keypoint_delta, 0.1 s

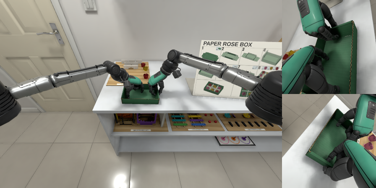R 89 391 436, 18 98 0, -98 18 2, 1, tips 16 35 123, 16 59 124, 6 44 67, -10 41 60, -22 40 54. L -32 397 442, -2 100 5, -83 1 -55, 52, tips 14 0 124, 15 -91 126, 7 -43 71, -10 -41 63, -22 -40 57. Base. Head 0 27. Camera 1192, 0 67 74, 100 0 0

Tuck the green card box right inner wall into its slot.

R500503501495501500503499500t502519493i502485494m500500499r500501499l500500500 L498510500506500503498499498t502497500i500500500m500500501r500500500l500500501 B500500500 E500499
